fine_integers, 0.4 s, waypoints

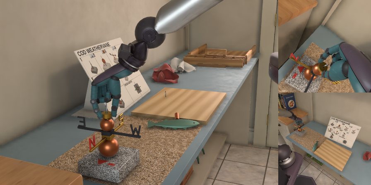R 653 169 967, 3 8 -100, 94 -34 1, 4, tips 3 34 125, 28 61 125, 7 45 69, -10 41 62, -21 40 56. Base. Camera 557 988 1257, 1 -96 -28, -100 0 -3
65348,16862,96656,-25326,-17794,-1119,444,349,3357,12494,2790,6080,12526,660,4522,6946,-976,4127,6241,-2126,4045,5588,0,0,0

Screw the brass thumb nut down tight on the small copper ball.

65326,16828,96656,-25332,-17787,-1117,0,1994,4927,11829,1866,4658,11859,659,4519,6863,-980,4127,6255,-2174,4044,5592,-13,-10,-1
